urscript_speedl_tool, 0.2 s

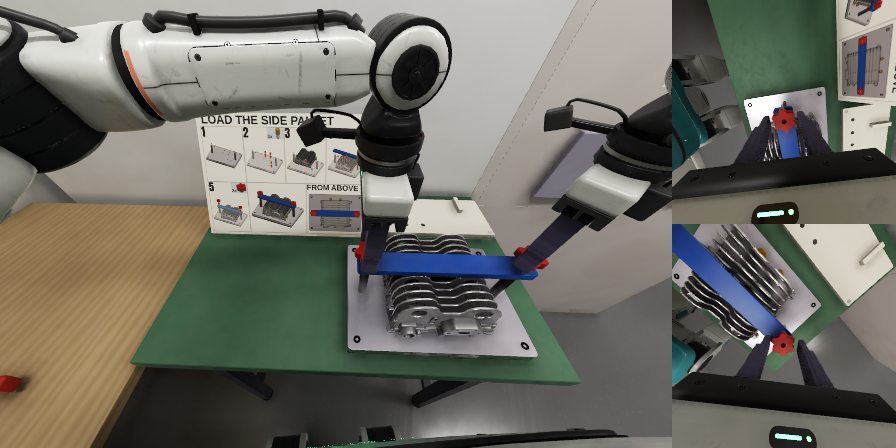R 326 299 220, 0 100 1, 82 -1 57, 50. L 55 300 229, 0 100 0, 5 0 100, 50. Base. Head -4 46. Camera 460, 0 72 70, 100 0 0

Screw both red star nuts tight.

speedl(in_tool([0.003, 0.001, -0.001, 0.03, -0.02, -2.24]), a=5) # right
rq_move(156) # right
speedl(in_tool([0.000, 0.001, 0.001, 0.00, 0.00, -2.24]), a=5) # left
rq_move(155) # left
set_base([0.000, 0.000, 0.00])
set_head([0.00, 0.00])
